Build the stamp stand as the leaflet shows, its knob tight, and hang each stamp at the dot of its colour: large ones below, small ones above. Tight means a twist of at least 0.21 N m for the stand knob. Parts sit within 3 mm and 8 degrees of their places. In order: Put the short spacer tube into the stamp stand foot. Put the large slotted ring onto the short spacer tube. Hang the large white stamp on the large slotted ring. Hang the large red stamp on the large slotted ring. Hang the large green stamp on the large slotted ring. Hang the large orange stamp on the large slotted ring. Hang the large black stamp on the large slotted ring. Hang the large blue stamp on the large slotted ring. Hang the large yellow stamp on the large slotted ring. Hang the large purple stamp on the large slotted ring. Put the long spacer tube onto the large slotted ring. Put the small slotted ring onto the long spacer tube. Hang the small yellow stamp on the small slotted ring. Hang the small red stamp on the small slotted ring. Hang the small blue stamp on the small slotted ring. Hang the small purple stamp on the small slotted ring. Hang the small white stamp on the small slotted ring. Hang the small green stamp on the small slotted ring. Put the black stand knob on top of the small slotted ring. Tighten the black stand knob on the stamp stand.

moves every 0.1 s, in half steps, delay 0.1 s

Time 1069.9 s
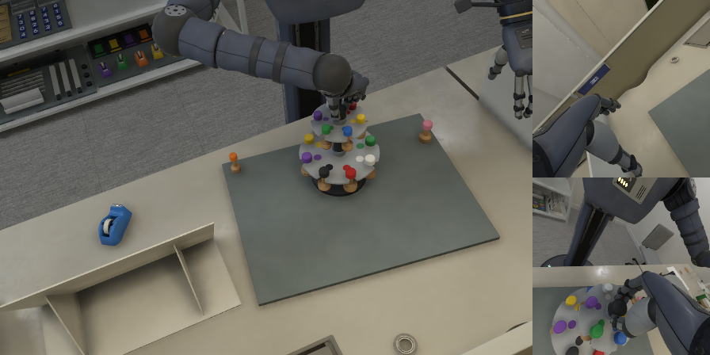C551 R520701462500600503548497587023t515527624i524565626m506565625r491540558l479540553e442644465 L601685448500600500479500598096t515512623i521394624m504394625r487393622l472396602e637678529

R500500500500602500500
R500500500500602498500r500501499l500501499e431458536
R500500500500594498500
R500500500500580500500
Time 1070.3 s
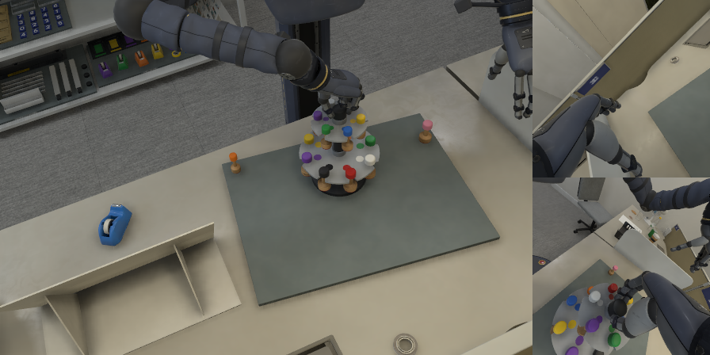C551 R520701463502600502598498521023t515527624i524565626m506565625r490541557l478541551e422634474 L601685448500600500479500598096t515512623i521394624m504394625r487393622l472396602e637678529

R502500500498572500500t503520494r500501499e509406529
R502500500498560500500e535386532
R500500500500546500500
R500500500502538500500
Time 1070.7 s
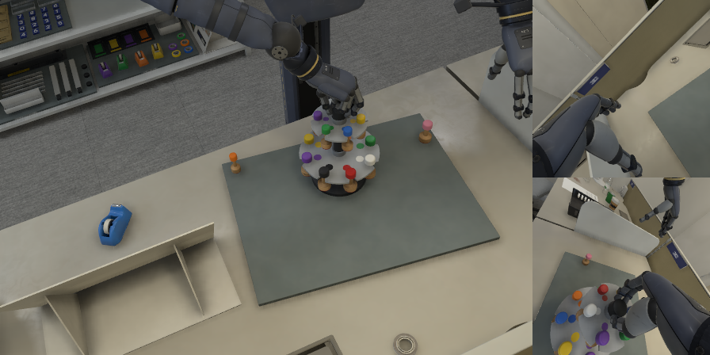C551 R520701463503600500597497476023t515527624i524565626m506565625r490542556l478541551e427613481 L601685448500600500479500598096t515512623i521394624m504394625r487393622l472396602e637678529

R500500500502534500500e539448518
R500500502500534500500e504496501
R500500500500536500500e479532486
R500502500500548500500e472564472
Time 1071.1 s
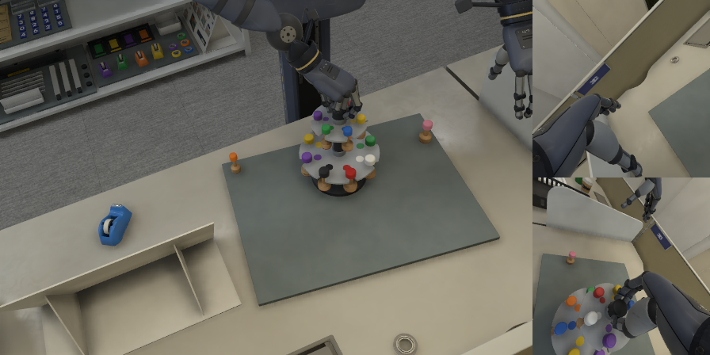C551 R520701463503600500588497452023t514527624i524565626m506565625r490542556l478541551e430610482 L601685448500600500479500598096t515512623i521394624m504394625r487393622l472396602e637678529

R500502500500570502500e488568464
R500500500500586500500
R500500500500596500500e569504472
R502500500500602500500
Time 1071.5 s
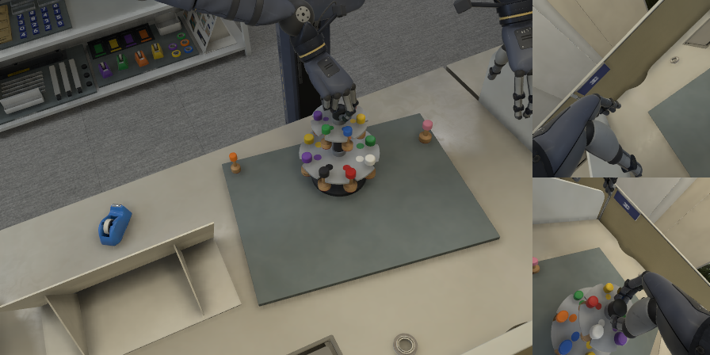C551 R520701463503600499553497416023t515527624i524565626m506565625r490542556l478541551e430618476 L601685448500600500479500598096t515512623i521394624m504394625r487393622l472396602e637678529

R502500500500606502500e613488479
R500500500500600502500
R502500500500586502500e591500492
R500500500501566502500
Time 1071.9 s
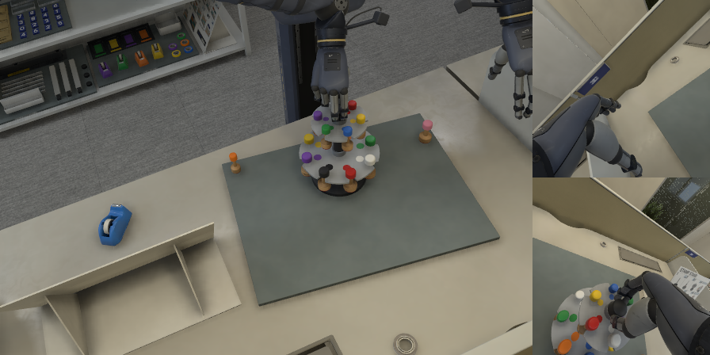C551 R520701463501600496475497403023t514527624i524565626m506565625r490542556l478541551e456617472 L601685448500600500479500598096t515512623i521394624m504394625r487393622l472396602e637678529

R500500500502536500500
hold
hold
hold
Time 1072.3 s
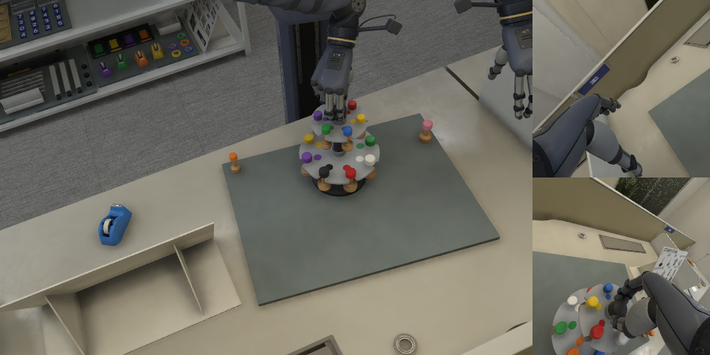C551 R520701463501600497460497408023t514527624i524565626m506565625r490542556l478541551e460617471 L601685448500600500479500598096t515512623i521394624m504394625r487393622l472396602e637678529

Rt503514497i499493498m500494498
R500500500500498500500t501503500i500498500m500499500
R500500500500484500500t500499500i500501500m500501500
R500500500502464500500t500498500i500503500m500502500
R500502500502432500500t500497500i499504500m500504500e438492507
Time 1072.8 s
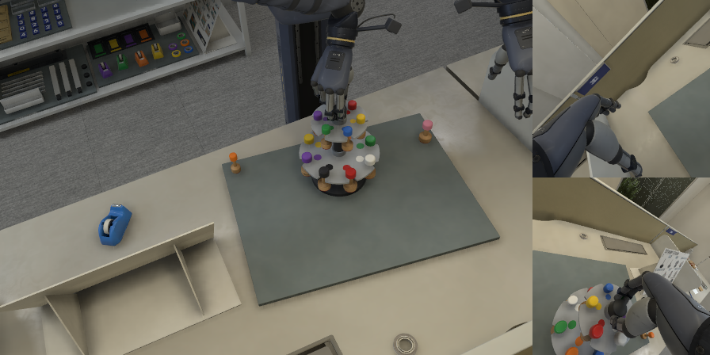C551 R520701463501600497465497406025t515525625i524566626m506566626r490542556l478541551e459617471 L601685448500600500479500598096t515512623i521394624m504394625r487393622l472396602e637678529

R500502500500406500500t500495500i500507500m500505500r500500501l500500501
R498498501498396500500t500492500i500508500m500507500r500500503l500499503
R496498501500394498500t500495500r500499503e385514523
R498500500500400498500t500499500i500502500r500498507l501498505
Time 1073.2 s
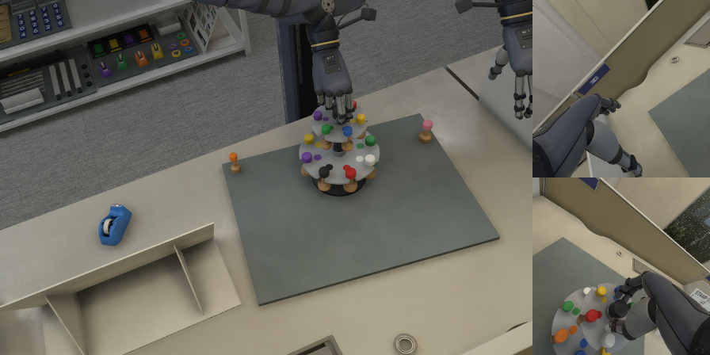C551 R520701463501600498527498404037t515520625i524573626m506572626r490542557l478541552e441618473 L601685448500600500479500598096t515512623i521394624m504394625r487393622l472396602e637678529

R500500500500408500500l500500504
R500500500500422500500l500500503e465482524
R500498498500440498500r500500502l500500502
R500498498500452498500r500500502
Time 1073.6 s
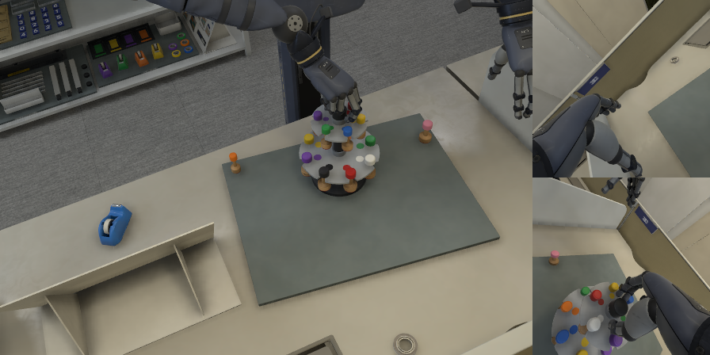C551 R520701463502600500582498443041t515519625i524575626m506575626r490540564l478540557e426618479 L601685448500600500479500598096t515512623i521394624m504394625r487393622l472396602e637678529

R500498498500456498500e493502502
R500498498500454498500l500500501e476542490
R500500498500450500500e462586478
R498502500500444500500e467606475
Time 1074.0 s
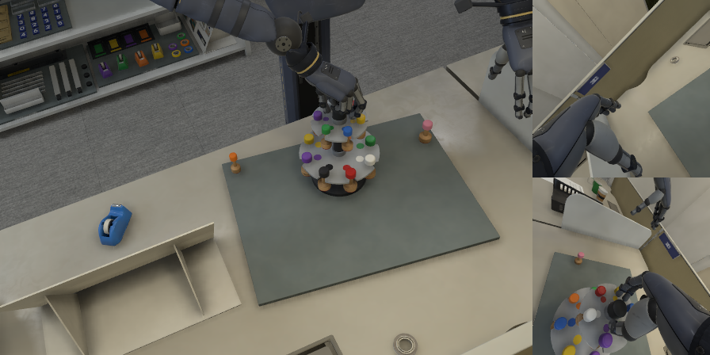C551 R520701463503600501598498480041t515519625i524575626m506575626r490540566l478540559e422624478 L601685448500600500479500598096t515512623i521394624m504394625r487393622l472396602e637678529

R498502500500440500500l501499501e485602476
R500500500500432500500e504600474
R500500500500416500500e530588470
R500500500500400500500
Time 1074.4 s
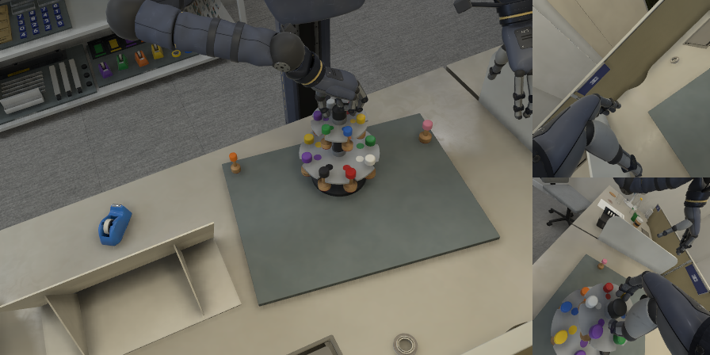C551 R520701462502600502598498520041t515519625i524575626m506575626r490540566l479539560e420641474 L601685448500600500479500598096t515512623i521394624m504394625r487393622l472396602e637678529

R502500499500394500500
R504500501500392500500e597518466
R502500500500392500500
R502500500498392501500e604486481
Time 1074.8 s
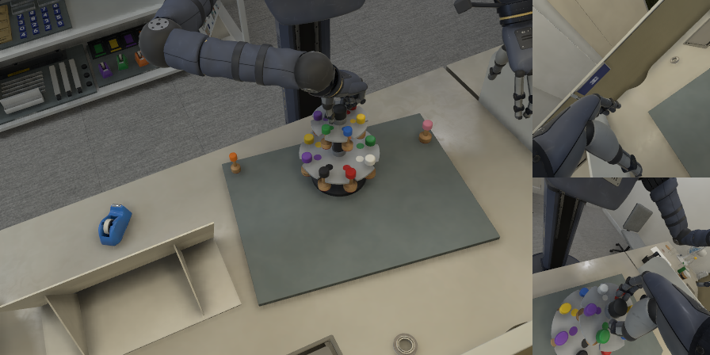C551 R520701462501600503546497588041t515519625i524575626m506575626r490540566l479539560e441652465 L601685448500600500479500598096t515512623i521394624m504394625r487393622l472396602e636678529

R502500500498392501500
R502498500498396501500e592480494
R500500500498412501500e576456500
R500500498497434503500e558444506
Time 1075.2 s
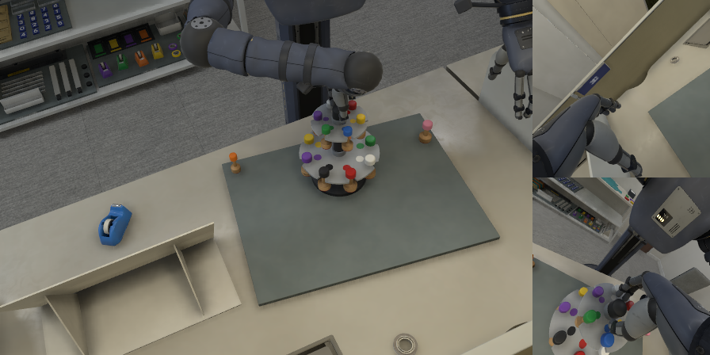C551 R520701463499600504470496595041t515519625i524575626m506575626r490540566l479539560e460646463 L601685448500600500479500598096t515512623i521394624m504394625r487393622l472396602e637678529

R499500498497464503500
hold
R498500500
hold
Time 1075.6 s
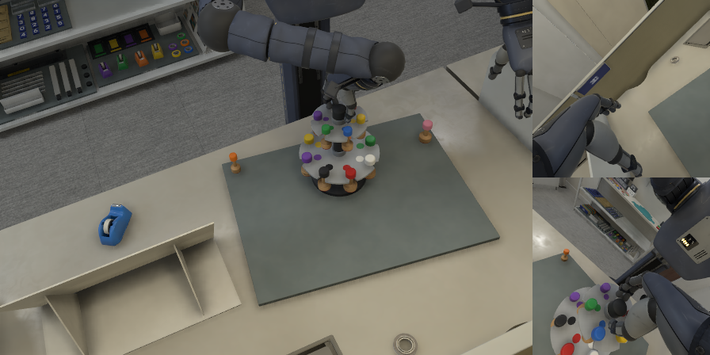C551 R520701463497600502449497586041t515519625i524575626m506575626r490540566l479539560e464642464 L601685448500600500479500598096t515512623i521394624m504394625r487393622l472396602e637678529

Rt500506500i500493500m500494500
hold
Rt500505500i500492500m500494500
Rt500505500i500492500m500494500
